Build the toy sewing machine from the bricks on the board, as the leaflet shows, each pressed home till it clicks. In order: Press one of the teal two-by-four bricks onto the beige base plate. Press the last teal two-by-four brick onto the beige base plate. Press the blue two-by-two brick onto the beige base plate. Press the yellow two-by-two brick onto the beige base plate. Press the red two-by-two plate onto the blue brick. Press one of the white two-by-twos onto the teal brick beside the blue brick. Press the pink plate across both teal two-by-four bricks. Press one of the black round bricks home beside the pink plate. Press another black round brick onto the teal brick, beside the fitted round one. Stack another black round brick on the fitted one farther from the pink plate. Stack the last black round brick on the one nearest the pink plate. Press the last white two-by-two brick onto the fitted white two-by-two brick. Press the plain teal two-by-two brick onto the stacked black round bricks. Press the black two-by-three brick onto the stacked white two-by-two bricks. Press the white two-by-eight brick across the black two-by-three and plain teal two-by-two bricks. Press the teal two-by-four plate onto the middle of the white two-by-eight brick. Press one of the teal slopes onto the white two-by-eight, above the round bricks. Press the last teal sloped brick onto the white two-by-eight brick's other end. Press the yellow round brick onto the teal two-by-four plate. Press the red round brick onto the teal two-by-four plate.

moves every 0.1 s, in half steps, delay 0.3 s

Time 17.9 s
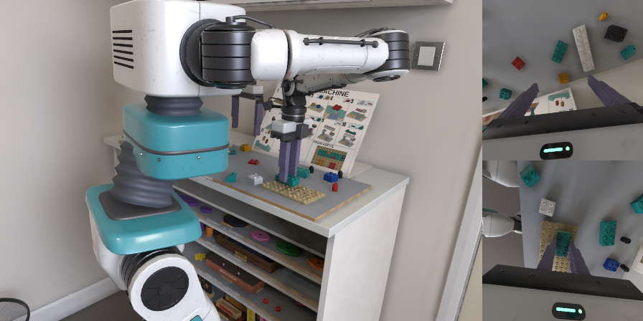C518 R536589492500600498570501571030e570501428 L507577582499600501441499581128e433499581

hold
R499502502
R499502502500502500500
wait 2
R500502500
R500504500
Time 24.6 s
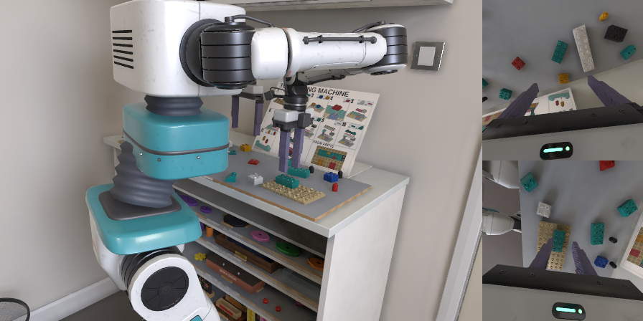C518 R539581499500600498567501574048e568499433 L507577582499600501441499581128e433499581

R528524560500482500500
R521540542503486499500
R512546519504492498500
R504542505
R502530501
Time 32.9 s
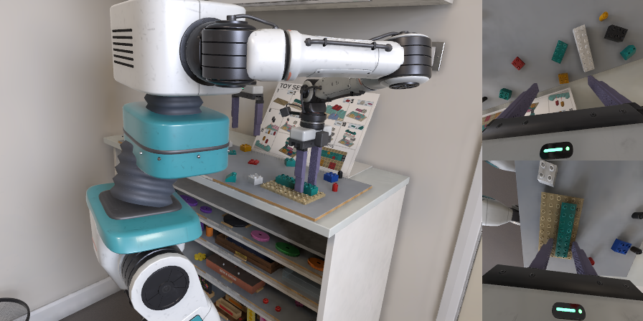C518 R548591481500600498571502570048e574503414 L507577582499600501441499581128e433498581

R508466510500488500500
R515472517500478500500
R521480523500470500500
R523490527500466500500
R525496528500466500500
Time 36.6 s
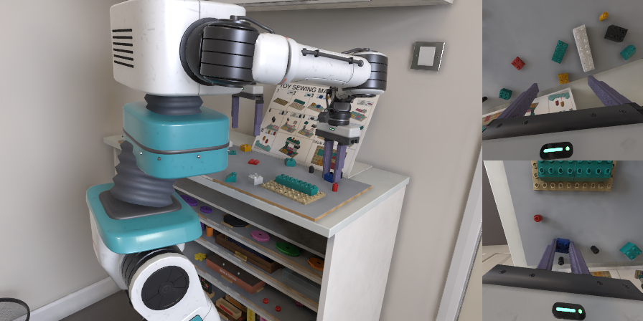C518 R575594509502600500440501580031e565511438 L507577582499600501441499581128e433498581

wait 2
R500494500
R500484500
R500470500
R497458498
R489448488500498500500
R480444476500496500500
R463458458499496502500
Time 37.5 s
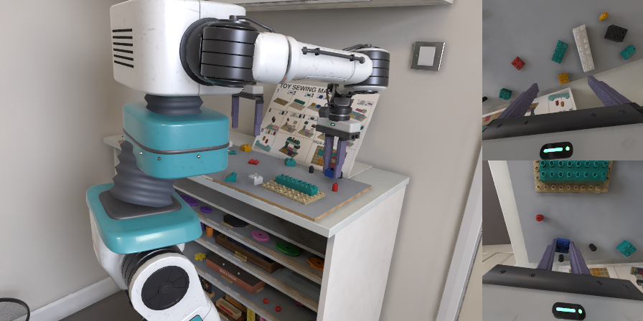C518 R574589509502600500440501580031e565509437 L507577582499600501441499581128e433498581

R446476440499494502500e522474446
R438490433499494502500
R435496431499494502500
R436498429499492502500
R439496428496492502500
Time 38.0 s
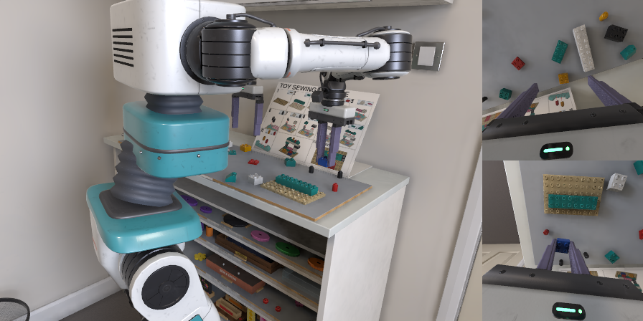C518 R563578496503600501437501577031e571500423 L507577582499600501441499581128e433498581

R437500427496494502500e507488455
R440506430499494502500
R451522443499494502500
R464540459
R479548480499498502500
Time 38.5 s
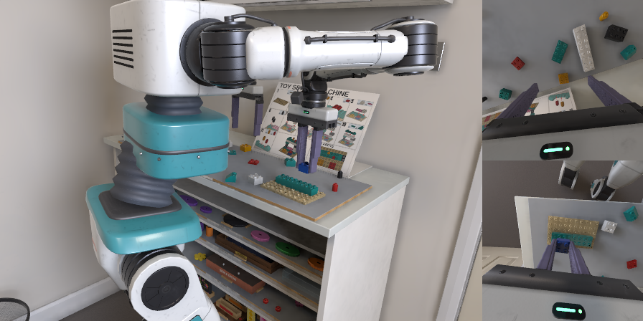C518 R547578478502600501432501573031e574498412 L507577582499600501441499581128e433498581

R492544495
R498532499
R500520500
R500510500
hold
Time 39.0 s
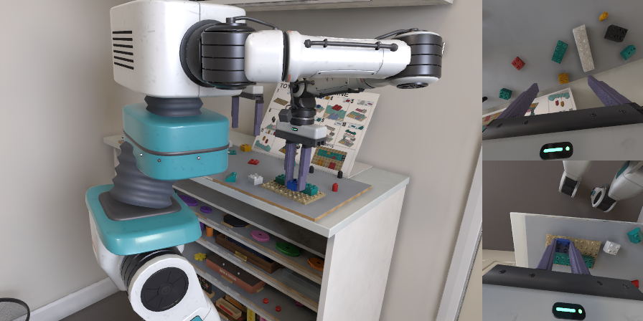C518 R541588471501600500430501572031e574502408 L507577582499600501441499581128e433499581

R500500500
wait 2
R502504501500498500500
R501506503
R501506503
R502504501
R500502500
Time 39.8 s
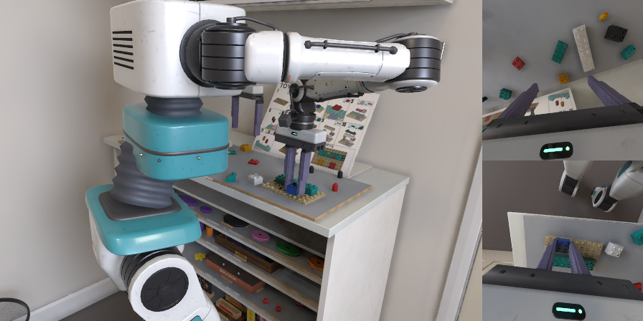C518 R541590471502600500430501571031e574504408 L507577582499600501441499581128e433499581

hold
hold
R500504500
R500510500
R500512500
R500516500
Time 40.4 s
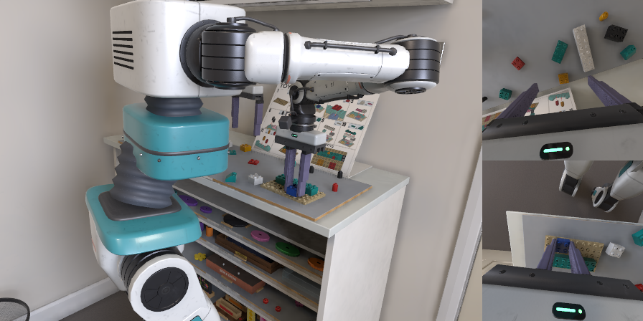C518 R541591471501600500430501571031e574505408 L507577582499600501441499581128e433499581

hold
R500514500
R500516500
hold
hold
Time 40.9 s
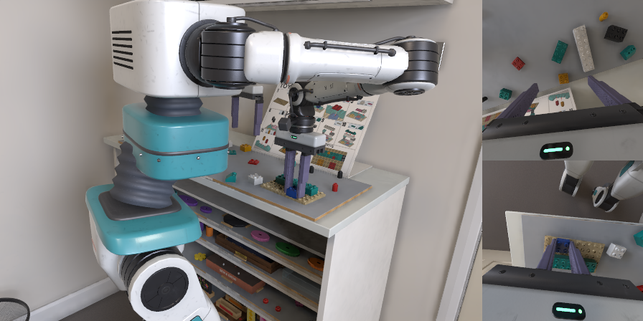C518 R541592471502600500430501571031e574505409 L507577581499600501441499581128e433499581

hold
hold
hold
R500500500500500500500
hold
R500502500
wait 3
R500502500500500500514
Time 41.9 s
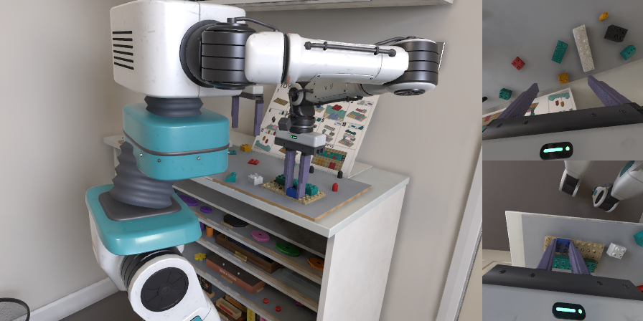C518 R541592471502600500430501571031e574505409 L507577582499600501441499581128e433499581

R500502500500500500507
hold
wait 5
R500496500
R498492499
R500492500
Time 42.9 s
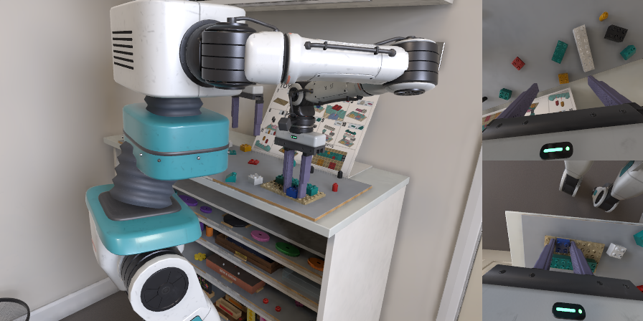C518 R541592471502600500430501571038e574505409 L507577582499600501441499581128e433499581

hold
hold
hold
R500500500500500500462
hold
hold
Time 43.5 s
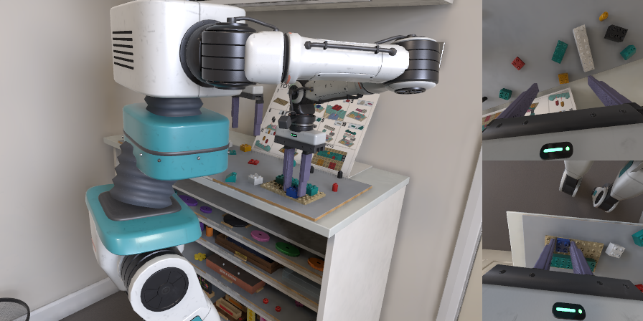C518 R541591471502600500430501571038e574505409 L507577582499600501441499581128e433499581

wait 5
R500504500
R500510500
R500514500
R500516500
hold
hold
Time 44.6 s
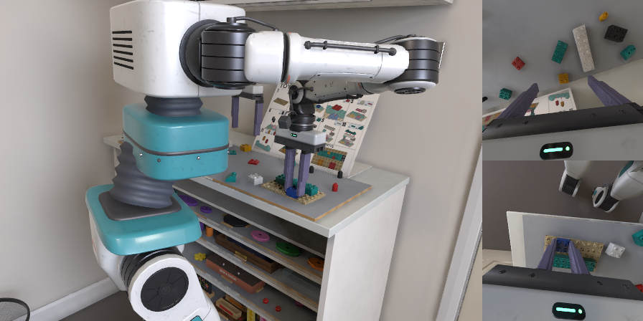C518 R541591471502600500430501571030e574505409 L507577581499600501441499581128e433499581

hold
R500518500
hold
R500516500
hold
hold
R502500501
hold
R500500500
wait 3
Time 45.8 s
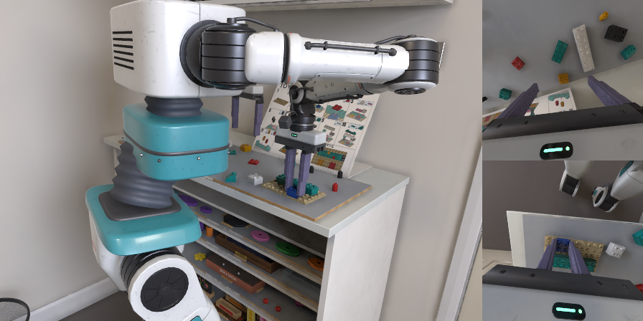C518 R541591471502600500430501571030e574505409 L507577582499600501441499581128e433499581

R500500500500500500514
hold
hold
hold
hold
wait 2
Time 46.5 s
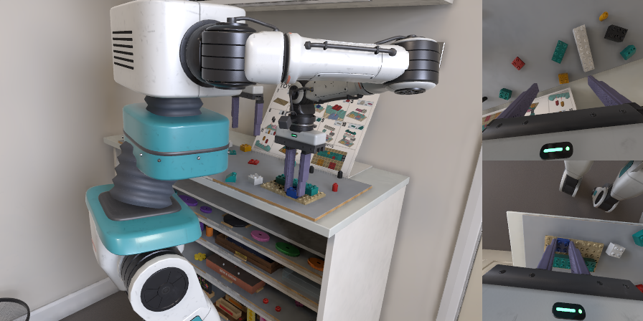C518 R541591471502600500430501571040e574505409 L507577582499600501441499581128e433499581

hold
R500492500 L500500500500500500460
R502480501 L500500500500500500460
R502468501 L500500500500500500460
R503458499500502500500
R507448500500512500500
R519444500500522500500 L500500500500500500460
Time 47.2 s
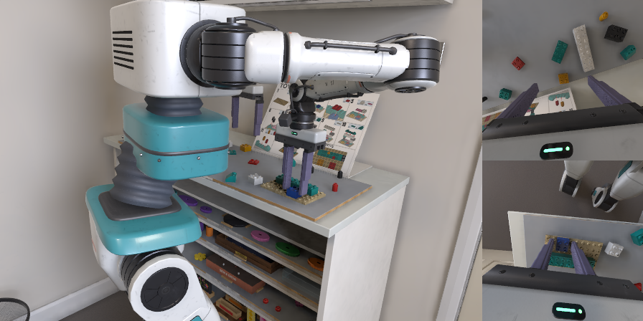C518 R541589471502600500430501571044e574504408 L507577582499600501441499581128e433499581

R538456500500530500500 L500500500500500500460
R556474497499536502500
R561488496499536502500
R560498495500536500500
R559500497501536498500
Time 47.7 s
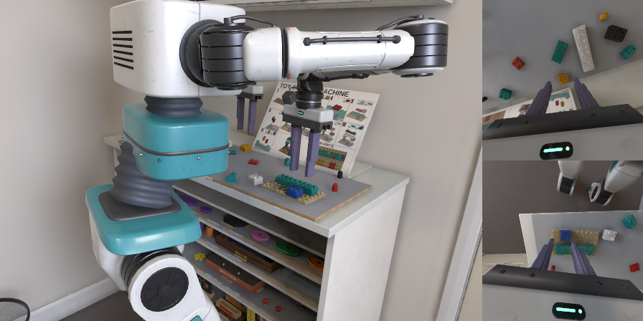C518 R545576471502600500441501581044e574497404 L507577582499600501441499581047e433499581

R556500497500536500500
R554500496500536500500
R553498495498536499500e499494490
R552498497498536499500
R550500499501534498500
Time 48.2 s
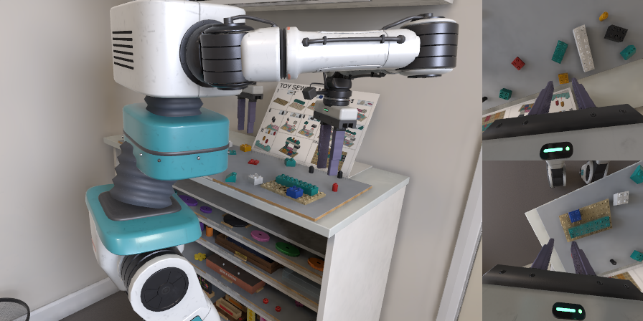C518 R561574470501600499473501596044e574498398 L507577582499600501441499581048e433499581

R550502499501534498500 L502504501
R550502499500536500500 L501508503
R550500499500536500500 L501514506
R552498500501536498500 L503518507
R555498499501536498500 L504524505
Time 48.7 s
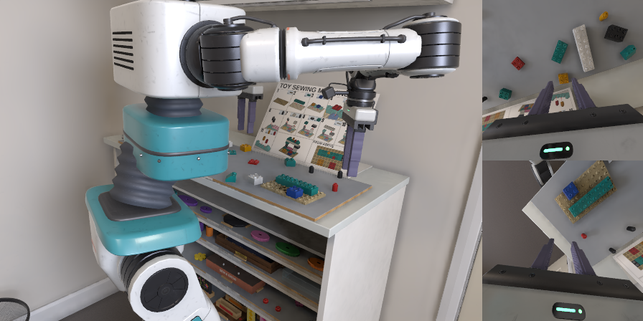C518 R575574470501600499507501600044e574498397 L507577582499600501441499581048e433499581

R556498497500536500500 L505530503
R559498497500534500500 L502534504
R560500498498534499500 L501534503
R559502497499532497500 L501532503
R554502496501528498500 L502532501
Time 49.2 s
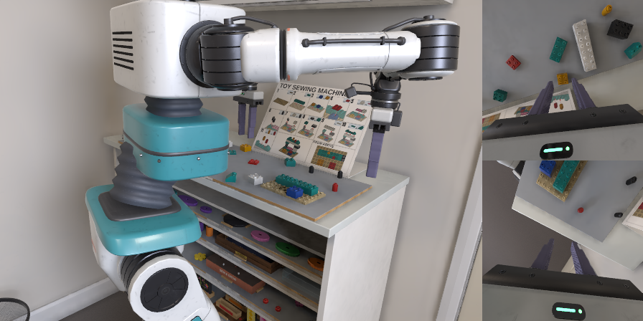C518 R590574470500600499541501591044e575499398 L508583583499600501441499581048e435501581

R548502499501524498500 L500528500
R542502501500518500500 L500522500
R532502501500512500500 L502514501
R521502501499508497500 L503508499
R510500499 L501504498
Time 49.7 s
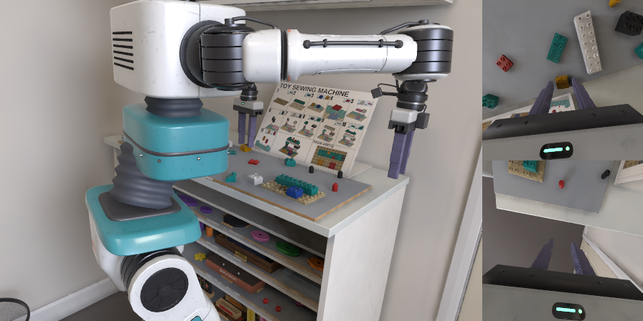C518 R605574470499600499566501575044e575500402 L508592583499600501441499581048e436504581

hold
hold
hold
L500500500500500500460
L500500500500500500460
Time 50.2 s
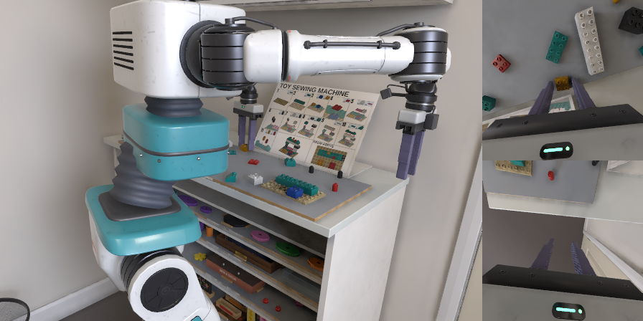C518 R610575470500600498570501571044e575501405 L508594583499600501441499581048e437505581

L500500500500500500460
hold
L500500500500500500462
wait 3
L500492500
L500482500
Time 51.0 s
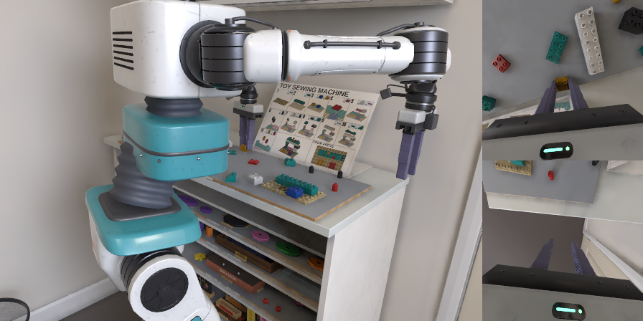C518 R610575470500600498570501571044e575500405 L508594583499600501441499581031e437505581

L501470498
L502460497
L505454477e498478499
Re501494503 L509458451
L515472427500498500500
L520488408500496500500
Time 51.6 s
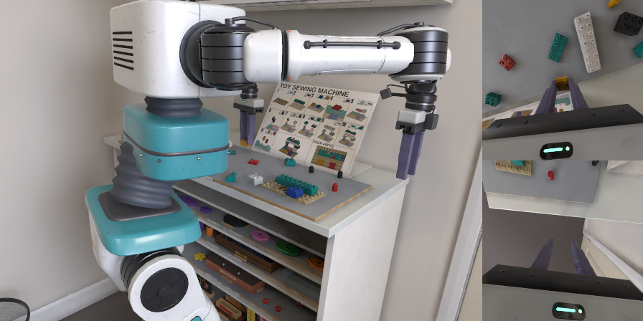C518 R610575470500600498570501571044e575500405 L509588583500600501441499581031e436503581

L519498401
L522498401497498501500
L522500401497496501500
L521500402498496499500
L521496402498496499500
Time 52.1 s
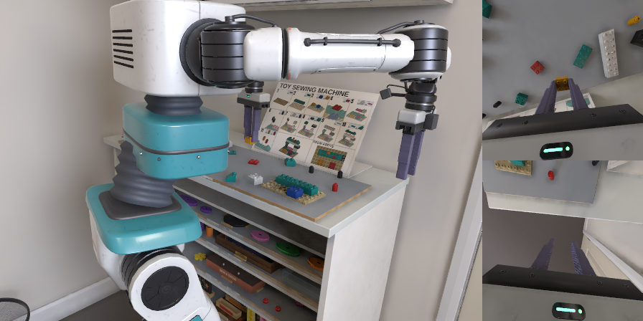C518 R610575470500600498570501571044e575500405 L513581562500600502439498579031e442499581

L523494403498496499500
L523496403498496499500e573492475
L523498403498496499500
L520496404
L520494404500496500500
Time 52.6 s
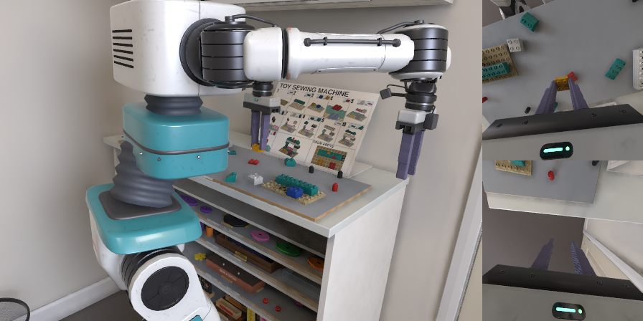C518 R610575470500600498570501571044e575500405 L519580532500600501436499577031e463498576

L520494404
L520496404498498499500e571496448
L519498406498496499500
L520500408
L517514421498498499500
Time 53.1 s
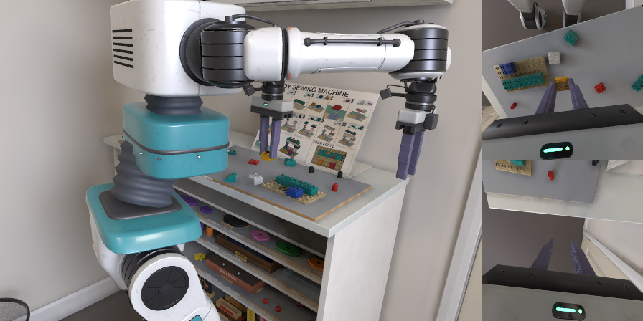C518 R610575470500600498570501571044e575500405 L525579508499600502433498575031e480497567

L512532439
L509544468
L505544489
L501534498
L500522500
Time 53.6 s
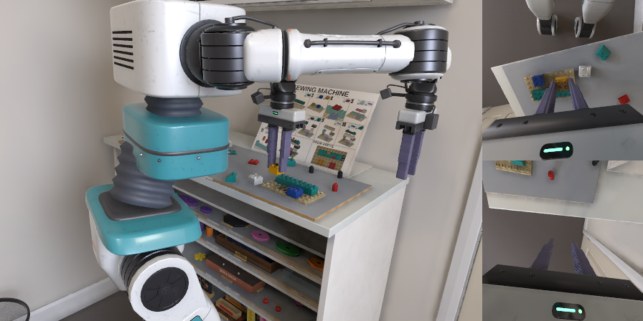C518 R610575470500600498570501571044e575500405 L529582485499600501432499573031e496499551

L500512500
hold
hold
hold
L499502502500498500500
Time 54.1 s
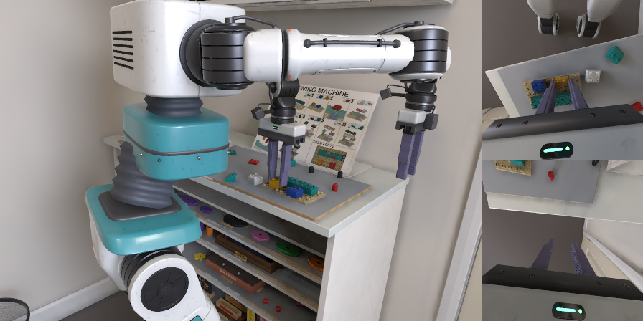C518 R610575470500600498570501571044e575500405 L530591484500600501432499573031e498504550

L499504502
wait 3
L500502500
L500508500
L498514499
L498516499
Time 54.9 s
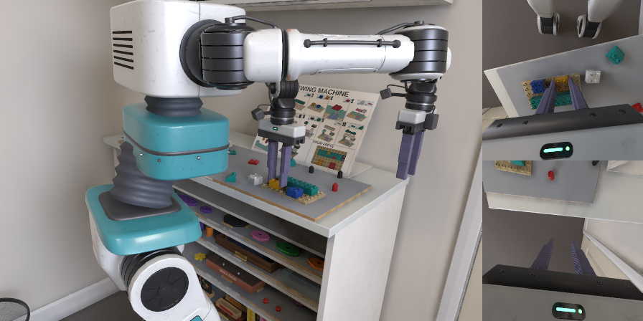C518 R610575470500600498570501571044e575500405 L530591484500600501431499572031e498505550

L498516499
L498514499
hold
L498516499
hold
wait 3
